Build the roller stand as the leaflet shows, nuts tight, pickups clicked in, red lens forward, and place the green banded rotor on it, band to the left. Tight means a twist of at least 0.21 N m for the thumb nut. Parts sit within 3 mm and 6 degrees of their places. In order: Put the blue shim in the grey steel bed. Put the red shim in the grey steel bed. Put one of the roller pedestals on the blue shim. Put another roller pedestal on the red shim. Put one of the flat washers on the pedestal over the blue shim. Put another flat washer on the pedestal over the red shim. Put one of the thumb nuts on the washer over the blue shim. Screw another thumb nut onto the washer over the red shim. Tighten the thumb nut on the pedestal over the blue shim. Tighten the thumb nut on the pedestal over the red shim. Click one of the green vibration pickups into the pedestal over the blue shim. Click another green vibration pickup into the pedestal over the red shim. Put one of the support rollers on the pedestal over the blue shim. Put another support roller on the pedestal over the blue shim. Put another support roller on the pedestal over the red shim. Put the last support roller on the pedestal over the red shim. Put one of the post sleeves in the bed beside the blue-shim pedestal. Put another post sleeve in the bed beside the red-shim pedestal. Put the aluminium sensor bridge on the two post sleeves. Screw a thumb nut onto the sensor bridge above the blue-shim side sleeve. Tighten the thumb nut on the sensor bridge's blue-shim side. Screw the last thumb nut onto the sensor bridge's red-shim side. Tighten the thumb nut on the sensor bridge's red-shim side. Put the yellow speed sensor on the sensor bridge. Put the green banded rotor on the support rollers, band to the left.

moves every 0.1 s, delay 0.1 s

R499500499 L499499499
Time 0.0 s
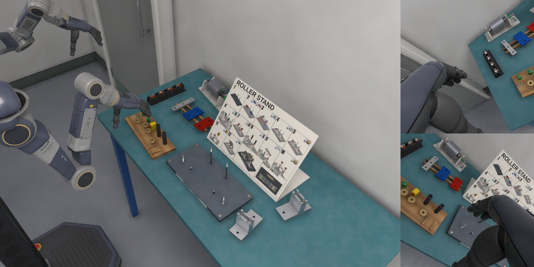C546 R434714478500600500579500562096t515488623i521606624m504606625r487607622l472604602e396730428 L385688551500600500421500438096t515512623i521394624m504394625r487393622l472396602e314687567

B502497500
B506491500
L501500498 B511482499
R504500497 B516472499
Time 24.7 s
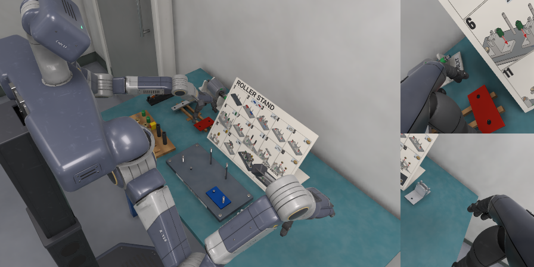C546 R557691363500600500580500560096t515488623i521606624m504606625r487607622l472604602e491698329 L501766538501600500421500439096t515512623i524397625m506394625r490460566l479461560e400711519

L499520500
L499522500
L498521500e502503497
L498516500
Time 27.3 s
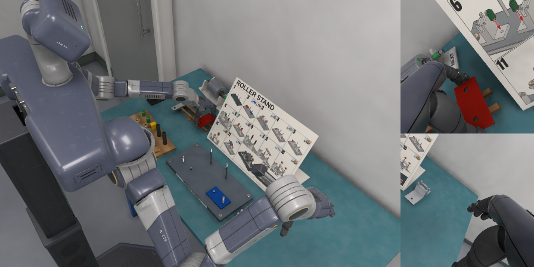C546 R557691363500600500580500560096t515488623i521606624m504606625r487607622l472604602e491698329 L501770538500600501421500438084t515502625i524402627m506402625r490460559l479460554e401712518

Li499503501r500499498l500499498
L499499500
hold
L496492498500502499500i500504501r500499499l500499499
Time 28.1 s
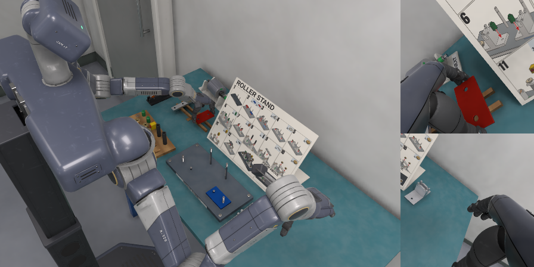C546 R557691364500600500580500560096t515488623i521606624m504606625r487607622l472604602e491698329 L496761534500600500414500449085t515501625i523400626m506402625r490458556l478458551e394710521

L481485479499518500500e477495504
L482493478499519500500e479496503
L483498478499519499500e481496502
L484500477499519500500
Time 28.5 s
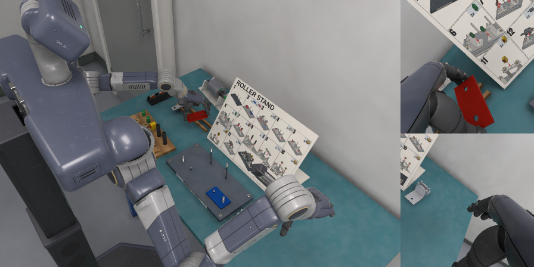C546 R557691364500600500580500560096t515488623i521606624m504606625r487607622l472604602e491698329 L490757526501600499404501471084t515501625i523401626m506402625r489457556l478458551e384709522

L485499477499519500500
L486499476499519500500t499483500
L488500476499519500500
L489500476498519500500
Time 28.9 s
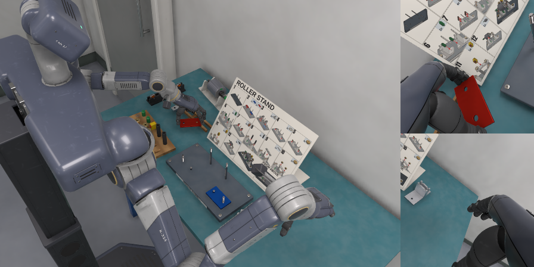C546 R557691364500600500580500560096t515488623i521606624m504606625r487607622l472604602e491698329 L484757516501600499400501499084t515500625i523400626m506401625r489457556l478458551e379707523

L491499476498519500500
L493499475499519500500
L494500474499519500500e505493506
L496500473499518500500e508494506
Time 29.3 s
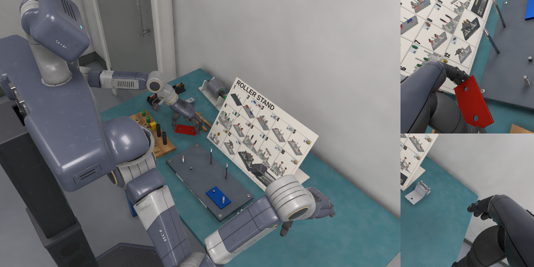C546 R557691364500600500580500560096t515488623i521606624m504606625r487607622l472604602e491698329 L480757503500600497405501531084t515500624i523400626m506401625r489457556l478458551e379704525

L498499473499518500500e511496505
L499499473499519500500e514497504
L499500473499519500500e516498504
L499500473499519500500e518499503
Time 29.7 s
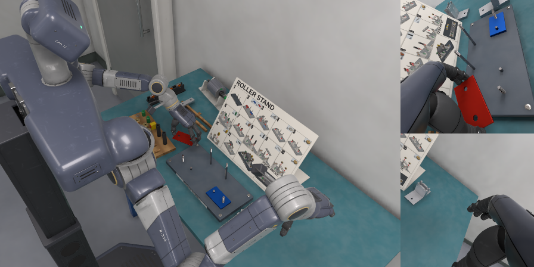C546 R557691364500600500580500560096t515488623i521606624m504606625r487607622l472604602e491698329 L480757491499600496417501556084t515500624i523400626m506401625r489457556l478458551e385703527

L499500472499519500500e520499502
L503501472499518500500
L507505473499517500500
L506511481499511500500
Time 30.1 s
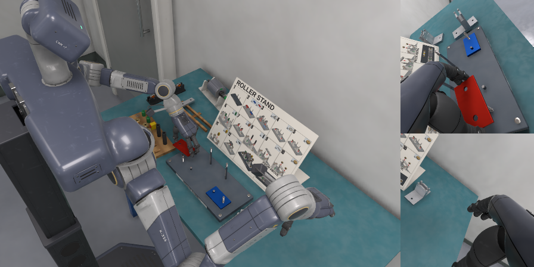C546 R557691364500600500580500560096t515488623i521606624m504606625r487607622l472604602e491698329 L481758481498600495434502575084t515500624i523400626m506401625r489457556l478458551e395703527

L502517492499504500500
L499513499
hold
hold
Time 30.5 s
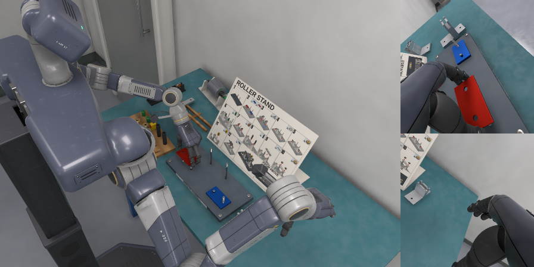C546 R557691364500600500580500561096t515488623i521606624m504606625r487607622l472604602e491698329 L482763477497600494439503579084t515500624i523400626m506401625r489457556l478458551e397705525

hold
L498502499503500498500
L497505499505501495500
L497507499504501496500
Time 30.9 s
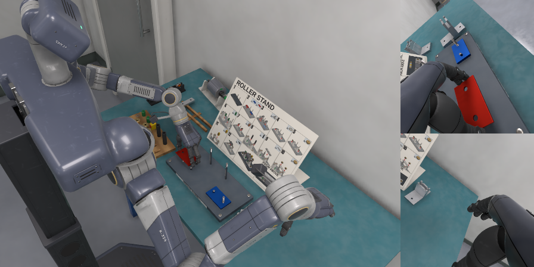C546 R557691363500600500580500560096t515488623i521606624m504606625r487607622l472604602e491698329 L482764477500600498439502580084t515500624i523400626m506401625r489457556l478458551e396705525

L497509500502500498500e499501499
L498510500
L499509501
L498506500
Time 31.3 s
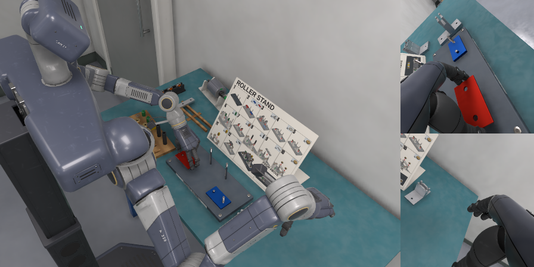C546 R557691364500600500580500560096t515488623i521606624m504606625r487607622l472604602e491698329 L482768477502600500439501580084t515500624i523400626m506401625r489457556l478458551e395706524

hold
hold
L499499500
L499500500t501483501i500505501
L499504500
